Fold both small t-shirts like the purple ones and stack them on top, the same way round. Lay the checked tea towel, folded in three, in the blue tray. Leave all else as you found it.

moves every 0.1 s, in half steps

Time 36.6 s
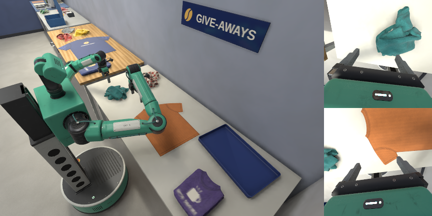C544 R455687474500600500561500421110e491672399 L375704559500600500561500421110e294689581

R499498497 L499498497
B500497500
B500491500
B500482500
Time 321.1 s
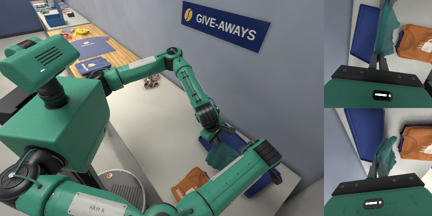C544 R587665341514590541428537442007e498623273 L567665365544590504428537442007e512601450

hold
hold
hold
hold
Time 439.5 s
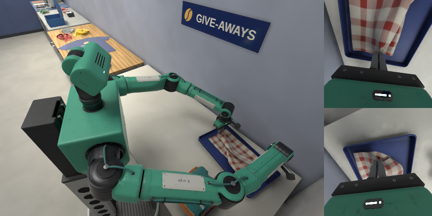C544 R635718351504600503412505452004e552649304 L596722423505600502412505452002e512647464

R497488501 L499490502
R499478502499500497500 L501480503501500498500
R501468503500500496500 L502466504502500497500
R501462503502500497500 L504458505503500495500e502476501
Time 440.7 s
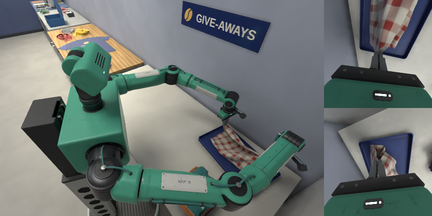C544 R639697353511599506413513452004e553639299 L600701425512599506413513453002e512635467

R500486500501500498500 L499484502
hold
hold
hold
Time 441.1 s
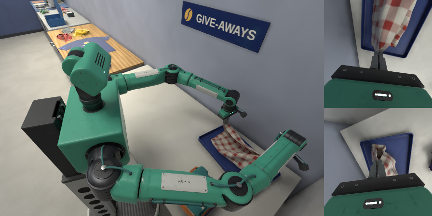C544 R639695353512599507413513452004e553638299 L600699425512599506413514453002e512634467

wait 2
R494498501 L497500501
R491506504 L493510503
R488518504499500502500 L490520505
R483530508498500503500 L483530508499500502500
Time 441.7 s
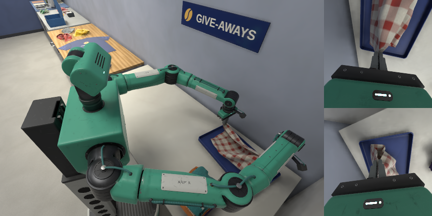C544 R638697353511599507413513452004e553639299 L599701426512599506413514453002e512636468

R478540512498500503500 L480536509498500503500e498518503
R476544511498500503500 L480536506497498505500
R480542506498500503500 L481534504497498505500
R483542504497500505500 L483534501498500503500
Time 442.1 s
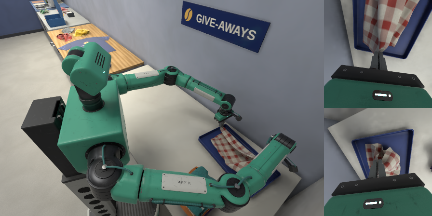C544 R634707355508600505413509452004e552643300 L596709427508600505413510452002e511639470

R486540503497500505500 L487534499498500503500
R487538501498500503500 L489532498497500505500
R489540495498500503500 L491530499
R493538493498500503500 L493528496498500503500
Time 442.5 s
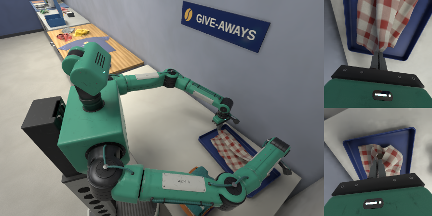C544 R632716355505600503413505452004e552648302 L594717427505600503412506452002e510644469

R493536493498500503500 L493526496498500503500
R492536495498500503500 L495522497498500503500
R493532496498500503500 L496518500498500503500
R494530494496500502500 L497514498
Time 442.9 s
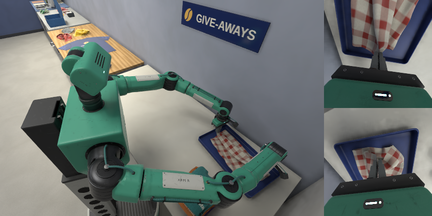C544 R632725354502600501412502452004e551652306 L593723426502600501412503452002e511647467

R494528494 L498510496499500502500
R495526492499500502500 L500508493
R499526487 L503508488
R501526484 L504508483499500502500e508504472
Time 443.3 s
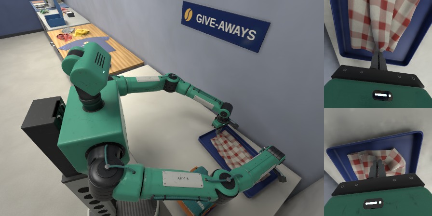C544 R632731352500600500412500452004e550655309 L594725424501600501412502452002e511649465

R502522485 L504506483
R503516488499500502500 L503500488
R502508489 L503498492
hold
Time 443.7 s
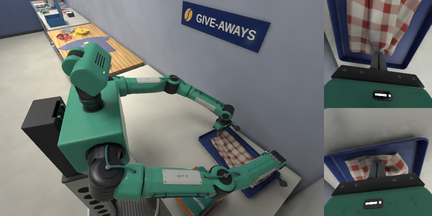C544 R633736350499600500412499452004e550657314 L595726421501600500412501452002e513649461

hold
hold
hold
hold
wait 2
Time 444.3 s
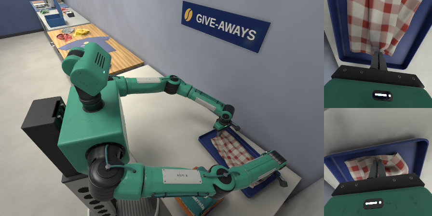C544 R634736349500600500412499452004e550657314 L595726421501600500412501452002e513649461

R492496497
hold
hold
hold
R493496500500500500514
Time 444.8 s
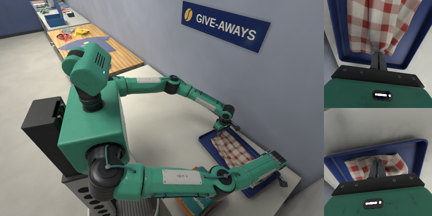C544 R633736349500600500412500452004e550657313 L595726421501600500412501452002e513649461

R494494498
hold
R496494500
R496494500
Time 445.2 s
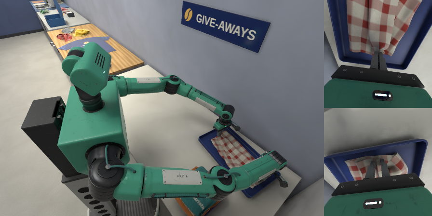C544 R633735349499600500412499452018e550657313 L595726421501600500412501452002e513649461

hold
hold
hold
R495496497
R497496493
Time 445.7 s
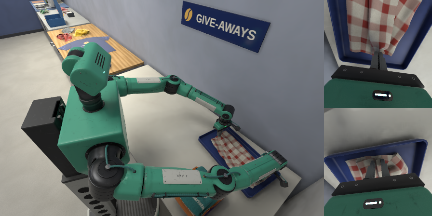C544 R634735349499600500412499452018e550657314 L595726421501600500412501452002e513649461

R498494492
R499494490
R497494493
hold
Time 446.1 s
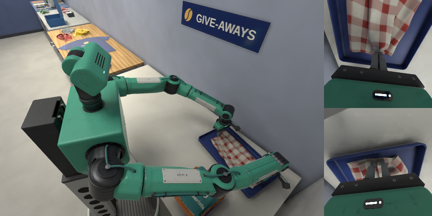C544 R635735347499600500412499452018e550656315 L595726421501600500412501452002e513649461

hold
hold
hold
R494496498500500500492
hold
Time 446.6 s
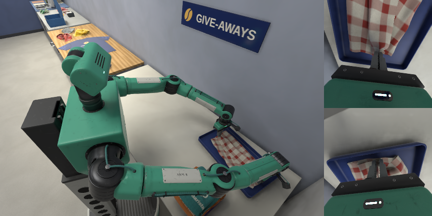C544 R635735347499600500412499452009e550656315 L595726421501600500412501452002e513649461

R493496500500500500496
hold
R491496499499500497497
hold
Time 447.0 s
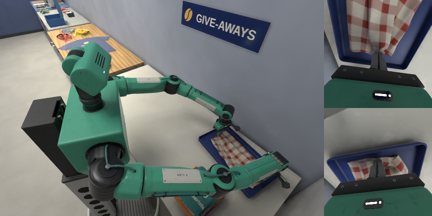C544 R635735347500600500412500452003e550656315 L595726421501600500412501452002e513649461

R492496497500500500500
hold
hold
hold
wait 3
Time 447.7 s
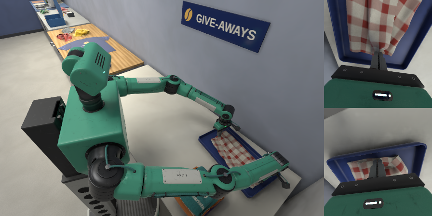C544 R635735347500600500412500452003e550656314 L595726421501600500412501452002e513649461

hold
R493488500 L497496501
R492478502 L497492501
R494470501501500498500 L498486503501500498500
R496464502502500497500 L498482503
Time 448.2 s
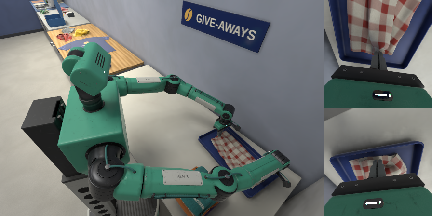C544 R635731348500600500412500452003e550655311 L595725422501600501412501453002e513649461

R495462504 L501482503501500498500
R495462504501500498500 L502484504500500496500
R495462504501500498500 L501484506
R495460504501500498500 L498482506501498498500
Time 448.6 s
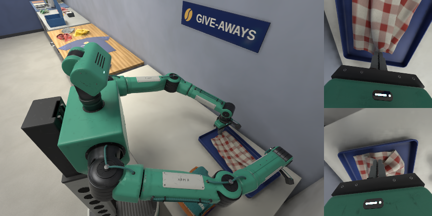C544 R635724348502600501412502452003e551651306 L596722422503600501412503453002e512647463

R496462507501500498500 L500482504501498498500
R498462503502500497500 L501484503502500497500
R496470502 L499486502
R496476502 L497490501
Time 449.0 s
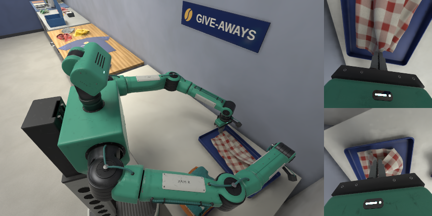C544 R635717349504600502413505452003e552648302 L597719423504600502412505452002e512645464

hold
R497494501
hold
L497496501
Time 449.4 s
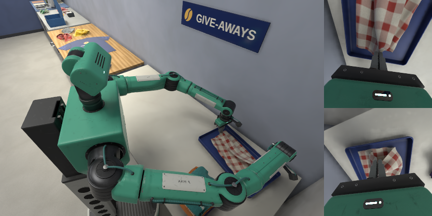C544 R635715350504600502413504452003e552647302 L597718423504600502412505452002e512645464

hold
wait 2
R497496501 L496496502
hold
hold
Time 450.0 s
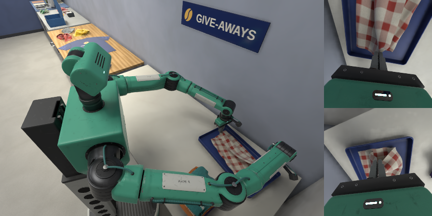C544 R635715350504600502413505452003e552647302 L597718423504600502412505452002e512645464

hold
hold
R497488501501500498500 L497488501501500498500
R499476502 L499476502
R502462501502500497500 L501464503502500497500
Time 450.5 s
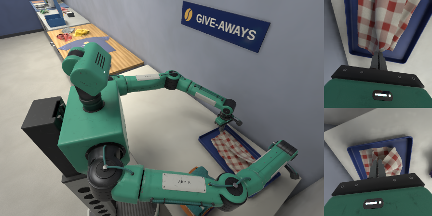C544 R636712350505600503413506452003e552646302 L597715423505600503412506453002e512643465

R502454501502500497500 L501456503502500497500e499476502
R502450501502502497500 L501450503500500496500e500472504
R502448504502500497500 L502446504502500494500e503472502
R502448504502500497500 L501450503
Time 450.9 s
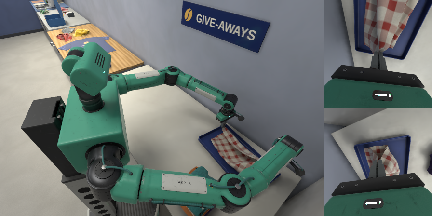C544 R637702350508600504413509452003e553641299 L598704424509599504412510453002e512637467

R501448506503500495500 L502448504502500497500
R501448503 L502450504502500497500
R500452500502500497500 L502454504503498495500
R501460503500500496500 L502464504
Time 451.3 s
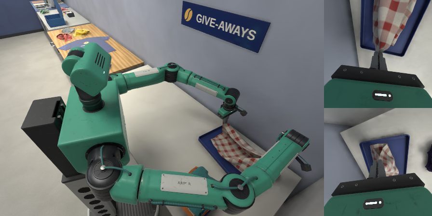C544 R638692351511599506413513452003e553637297 L599695425512599506413513452002e512632468

R501472503 L500472504502500497500
R499484502501500498500 L498486503
hold
R496498500 L497498501
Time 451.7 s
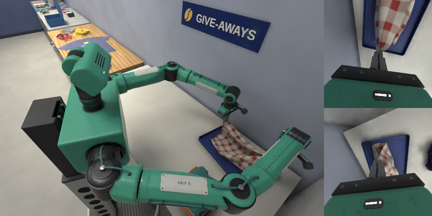C544 R639689351512599507413514452003e553635296 L599692425513599507413514453002e511630469

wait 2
L497498501
hold
R497498501 L499500494
R497502501 L501506487
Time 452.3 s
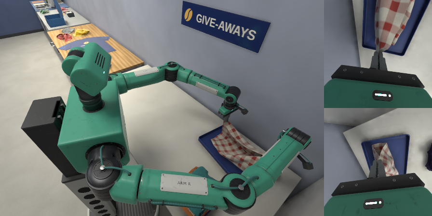C544 R639689351512599507413514452003e553635296 L599692424513599507413514453002e512631468

R496506500 L504516474
R497510498 L508526465
R497510498 L510530459e518518452
R496512500 L511532460e518516450
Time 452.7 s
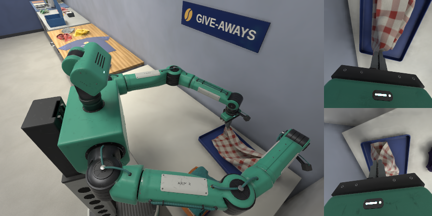C544 R639692351512599507413514452003e553636296 L602698416512599507413514453002e514633461

R493510500 L509534460
R493508500 L506534461
R494506498 L506532461
R494508498 L503532462
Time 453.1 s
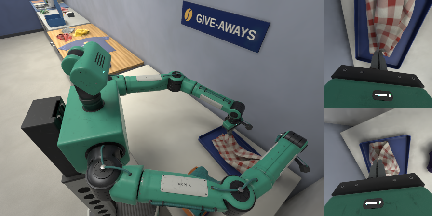C544 R638695350512599507413514452003e553637295 L604706408512599507413514453002e517638452

R495508497 L500534462
R494508498 L500534462
R494508498 L499538461
R494510498 L497538465
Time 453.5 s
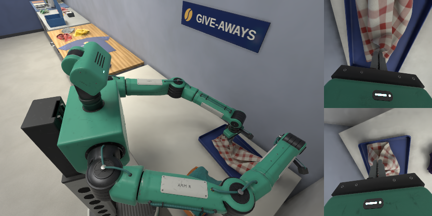C544 R637697350512599507413514452003e552638294 L604715399512599507413514453002e518643444

R494508498 L494536465
R493508500 L495534466
R493506500 L496532469
R494504498 L494530472
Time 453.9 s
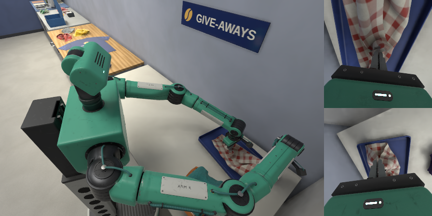C544 R637699349512599507413514452003e552640294 L604723392512599507413514453002e519648436

R496502500 L493530477
R496500500 L492530479
R494500501 L491526480
R494500501 L492524483e498514470
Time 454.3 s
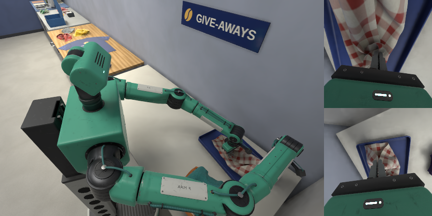C544 R636700349512599507413514452003e552640293 L603729387513599507413514453002e518652431

R496502500 L494522487e499512468
L496516491
L496514495
L495516497
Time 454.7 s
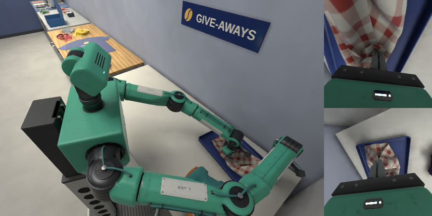C544 R636701349512599507413514452003e552641293 L603734385513599507413514453002e518654427

L494514498
L496512500
L497510501
L497508501
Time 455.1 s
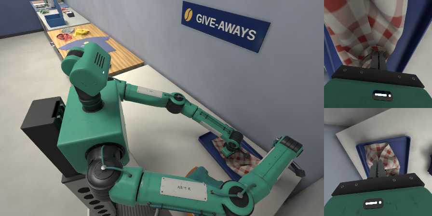C544 R636700349512599507413514452003e552640293 L603736384513599507413514453002e517656425

hold
hold
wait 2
R499498502 L496508502
R501498503
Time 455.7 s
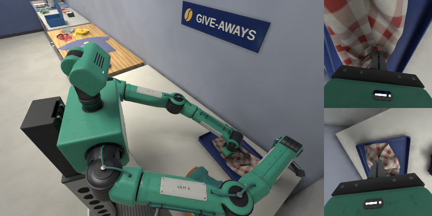C544 R636701349512599507413514452003e552641293 L603736384513599507413514453002e517656424

hold
hold
hold
R497494501
R500486500
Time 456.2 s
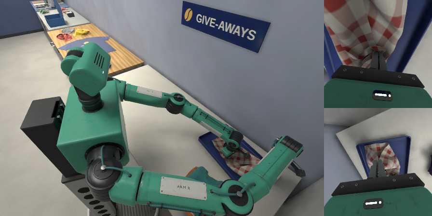C544 R637700349512599507413514452003e552641294 L603736384513599507413514453002e517656424

R502478501
R501474503
R500474504
R500476504
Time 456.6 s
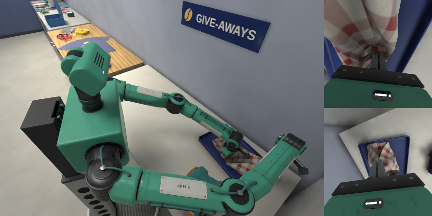C544 R637696349512599507413514452003e552638294 L603736384513599507413514453002e517656424

R501474503
R501472503
R502472501
R502472501
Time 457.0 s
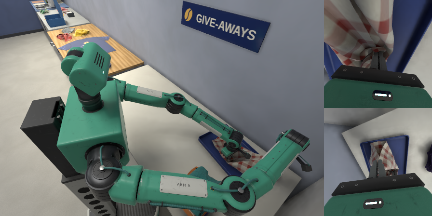C544 R638691350512599507413514452003e553636295 L603736384513599507413515453002e517656424

R502470501
R502470501 L495510504
R501474498
R500478496
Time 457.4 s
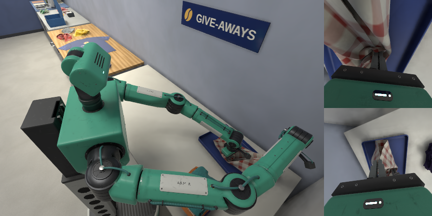C544 R638686350512599506413513452003e553633296 L604736384514599506413515453002e517656424

hold
R498494499
hold
hold
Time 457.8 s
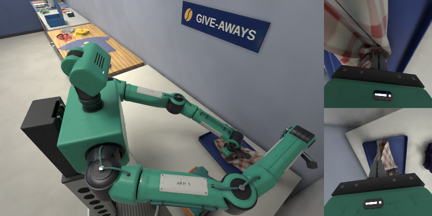C544 R639685350512599507413514452003e553633296 L604736384513599506413515453002e517656424

hold
hold
hold
hold
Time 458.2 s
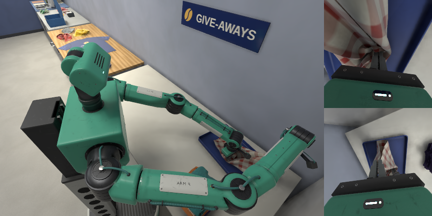C544 R639685350512599507413514452003e553633296 L604736384513599506413515453002e517656424

hold
R499492502
R498488503
R498482503
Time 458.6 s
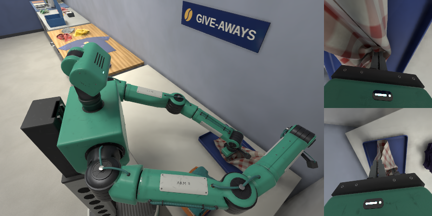C544 R639684350512599507413514452003e553632296 L604736384513599506413515453002e517656424

R497478501
R498474499
R500472500
R499470502
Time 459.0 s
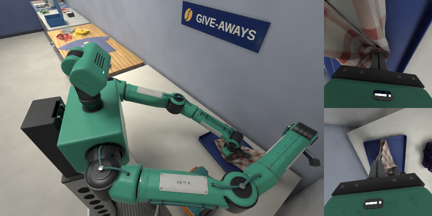C544 R639680350512599507413513452003e553630296 L604736384513599506413515453002e517656424

R498470503
R499472502
R499472502
R500474500
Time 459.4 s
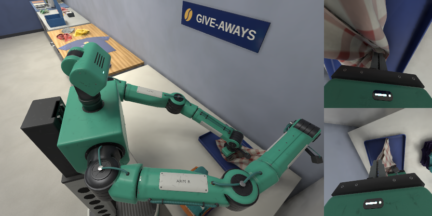C544 R638676350511599506413513452003e553628297 L604736384514599506413515453002e517656424

R500476500
hold
hold
hold
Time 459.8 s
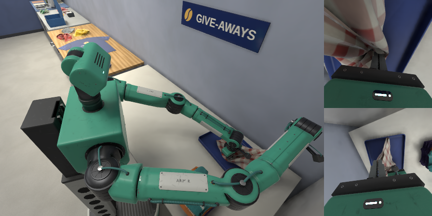C544 R638674350512599506413513452003e553628297 L604736384513599506413515453002e517656424

hold
hold
hold
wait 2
R498492499500500500509
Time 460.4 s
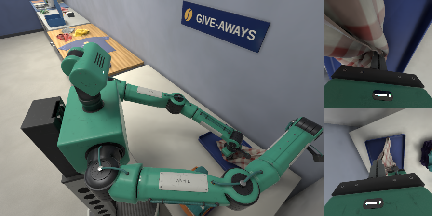C544 R639674350512599507413513452003e553627297 L604736384513599506413515453002e517656424

hold
R498490499501502498509
hold
R499490502
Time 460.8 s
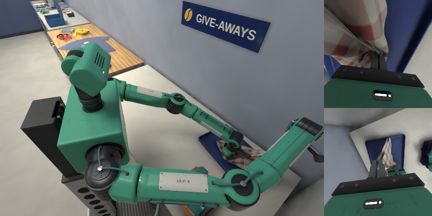C544 R639673350512599507413514453005e553627297 L604736384513599506413515453002e517656424

R499490502498500499500
hold
R498496503500500500497
hold
